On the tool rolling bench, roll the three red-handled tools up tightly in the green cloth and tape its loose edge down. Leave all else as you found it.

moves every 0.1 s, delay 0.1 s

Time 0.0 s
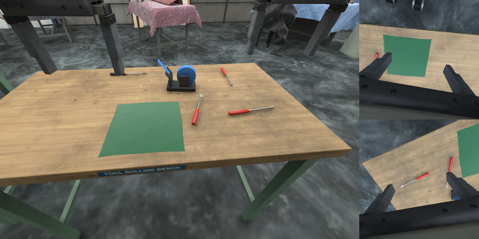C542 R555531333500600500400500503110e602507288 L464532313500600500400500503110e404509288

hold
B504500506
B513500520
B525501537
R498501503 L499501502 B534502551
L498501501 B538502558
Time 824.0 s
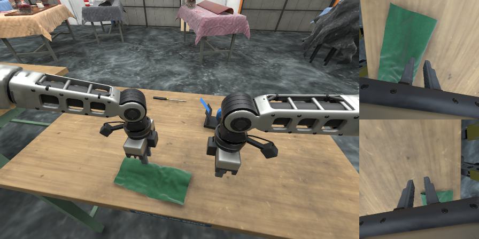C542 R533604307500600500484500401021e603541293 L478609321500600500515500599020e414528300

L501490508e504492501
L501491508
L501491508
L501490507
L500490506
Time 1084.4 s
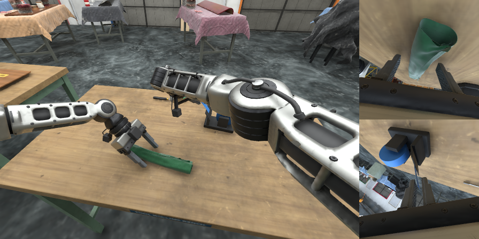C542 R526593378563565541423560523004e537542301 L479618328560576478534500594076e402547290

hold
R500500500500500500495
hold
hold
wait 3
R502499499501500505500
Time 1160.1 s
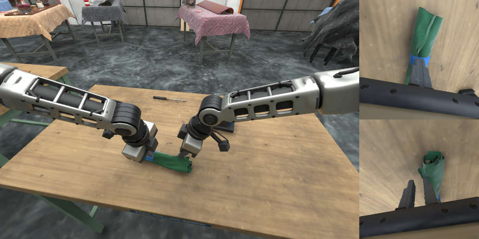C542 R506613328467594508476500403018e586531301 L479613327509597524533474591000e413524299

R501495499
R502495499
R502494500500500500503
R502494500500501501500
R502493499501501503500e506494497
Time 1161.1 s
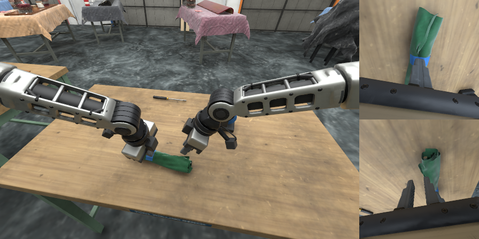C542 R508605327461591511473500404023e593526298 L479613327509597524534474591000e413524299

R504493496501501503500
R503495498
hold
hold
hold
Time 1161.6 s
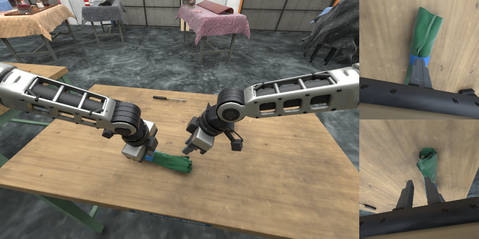C542 R510602326458590513471500404024e596526297 L479613327509597524533474591000e413524299

hold
L501501501
Le504497502
hold
L500501500
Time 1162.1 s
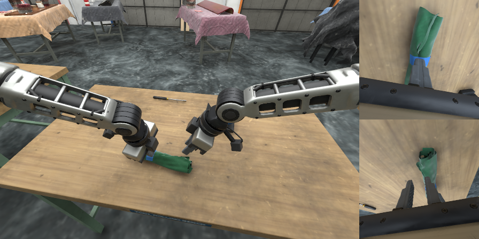C542 R509603326458590513471500404024e596526297 L480614327509597524534474591000e414524299

hold
hold
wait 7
L500499500
L500498500
L500498500
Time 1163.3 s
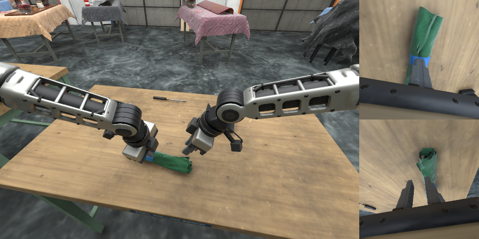C542 R509603326458590513471500404024e596526297 L480614327509597524533474591000e414524299

L500497500
L500496500499500500500
L500496500499500499514
L499495500499500499506
L499494499499501499500
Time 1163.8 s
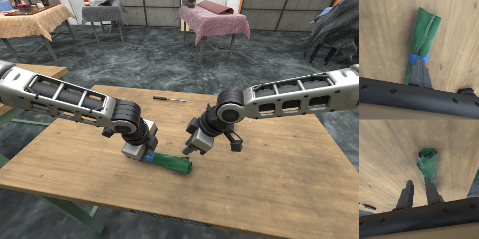C542 R509603326458590513471500404024e596526297 L479612327510597523533475591014e413523298

L499493499499501499505
L500493500498500499508
L499494500497500498500
L499494500496501497507
L498493500495501497500
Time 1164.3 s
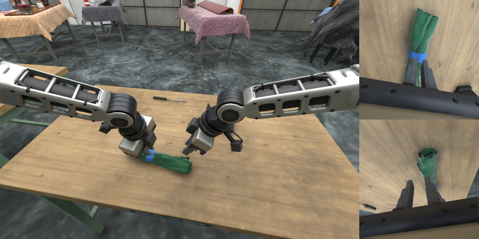C542 R509603326458590513471500404024e596526297 L479608327513597519534477591017e410522296

L498493500495501497507
L498493501495501497500
L497492502495501497506
L497492502496501497500
L497493501496501498500
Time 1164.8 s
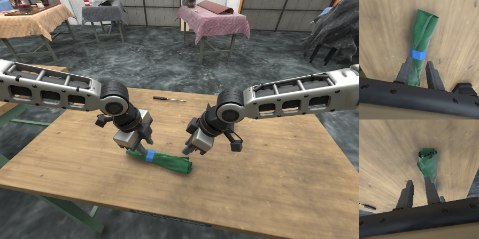C542 R510603326458590513471500404024e596526297 L478604327519598510534484593030e406521294

L498496500497500499500
hold
L500500500
hold
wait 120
R502497498500501500508 L494498502498501497508
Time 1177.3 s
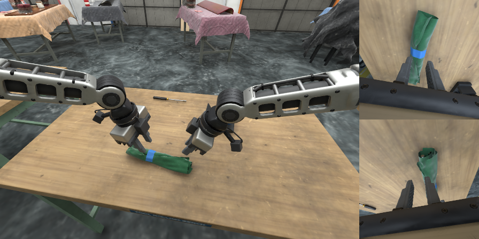C542 R509603326458590513471500404024e596526297 L477602327521598507534486593030e406522293

R504493496500501500515 L488496504496501495515
R505492495 L486496505496500494500
R505493494500500500508 L486496506496500494507
R505493494 L486497505495501495500
R505492494500501500508 L486497505495501495508
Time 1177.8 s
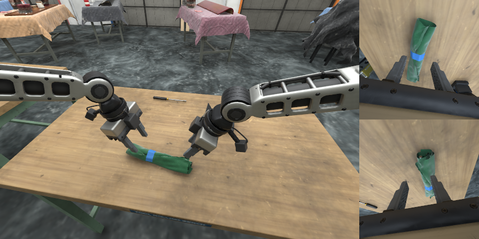C542 R512600323458590513470500405047e599524295 L471600330530595500534490593052e399525288

R505492493 L486497506496501494500
R505492493500501500509 L484498505496501494508
R505492493 L484497505495500495500e494503494
R505492493500500500509 L484497505495500495507e495503495
R506493493 L484498506495500494500e495505495
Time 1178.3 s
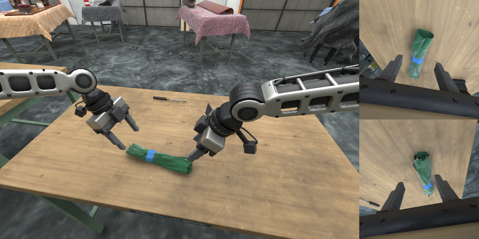C542 R515595319458590514469501405073e603521292 L462598332540591491534494594075e395528284

R506493493499500500508 L482499507495500494508
R506493493499501500500 L482499507496500494500
R506493492500501500509 L483498507495500494507
R507494491 L483498507495500494500
R506494492 L484498506496501494500
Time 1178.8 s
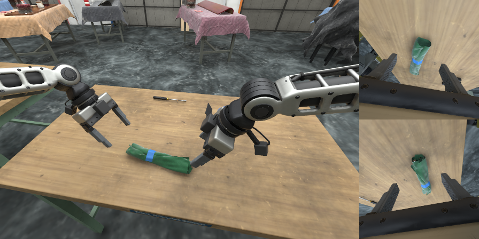C542 R518591315458590514468500405090e608519288 L452597336551584483534499594090e394532283

R503496495 L490499503
L497500501499500499500
hold
hold
hold
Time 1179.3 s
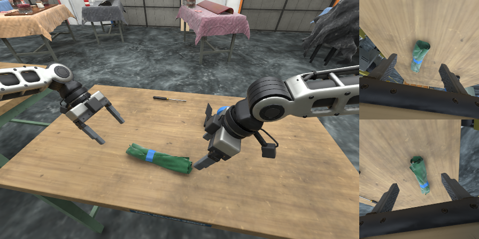C542 R519590314458590514468500405090e609519287 L449597337554581480535500594090e394533283

hold
hold
hold
hold
hold
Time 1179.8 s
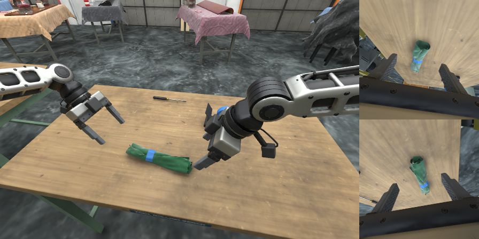C542 R519590314458590514468500405090e609519287 L449597337554582480535500594090e394533283

hold
hold
hold
hold
hold
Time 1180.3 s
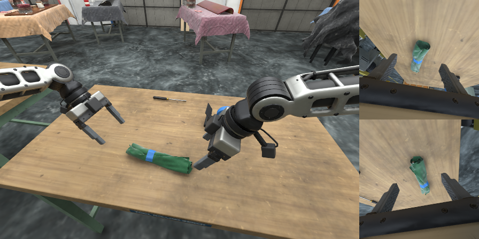C542 R519590314458590514468500405090e609519287 L449597337554582480535500594090e394533283

done
